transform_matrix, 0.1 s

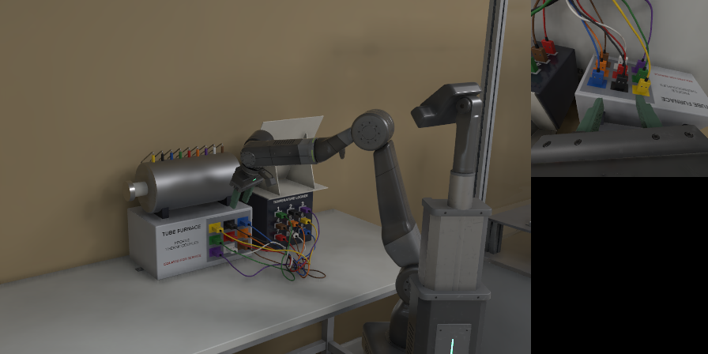R 395 501 228, 34 27 -90, -77 64 -9, 50. Base. Camera -1397 473 781, 97 -3 -25, -3 -100 1
matrix: -0.548 -0.766 0.337 0.395 -0.722 0.636 0.273 0.501 -0.423 -0.094 -0.901 0.228; gripper: 0.050
base: 0.000 0.000 0.000

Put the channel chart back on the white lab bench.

matrix: -0.384 -0.874 0.297 0.419 -0.853 0.459 0.248 0.455 -0.353 -0.158 -0.922 0.269
